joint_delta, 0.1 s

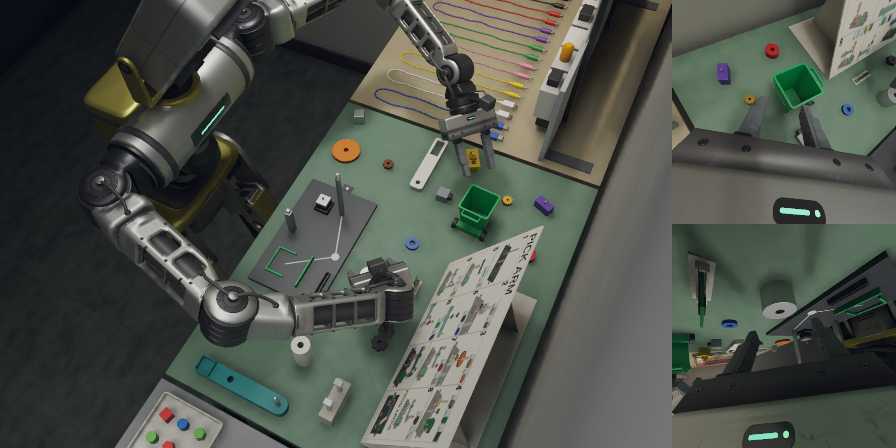R joints 83 18 -107 62 -40 76 -105, 437 -16 67, -51 49 -71, -70 -71 0, 73. L joints 93 68 -112 94 -63 28 -36, 541 286 113, 53 -50 -68, -68 -73 1, 46. Torso joints 400. Base. Camera 739 -546 1231, -31 43 -85, 88 48 -7

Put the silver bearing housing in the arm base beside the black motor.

R498501500500500498500500 L492420494387503486546500 T502 B500500500
